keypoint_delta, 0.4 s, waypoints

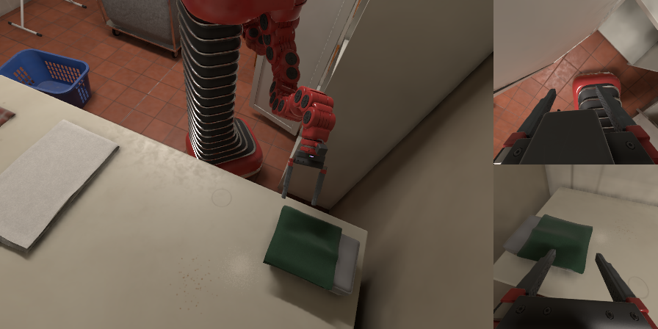R 240 686 323, -15 62 -77, -98 0 19, 80. L 336 1004 1436, 0 100 0, 38 0 -92, 80. Camera 1750, 10 84 53, 99 -12 0

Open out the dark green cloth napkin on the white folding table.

R497516488466503510544502492 L500501501
